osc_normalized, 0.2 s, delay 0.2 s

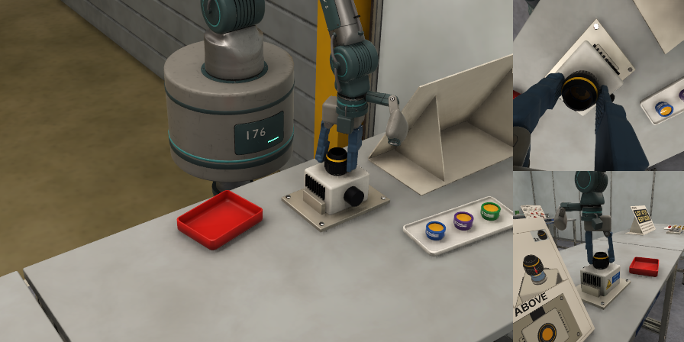R 506 26 111, 1 0 -100, 83 56 1, 55. Base. Camera 1738 -910 1082, -73 42 -54, 50 86 -1

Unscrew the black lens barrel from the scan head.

[-0.016, 0.018, 0.001, 0.006, -0.004, 0.227, 0.00, 0.000, 0.000, 0.000]
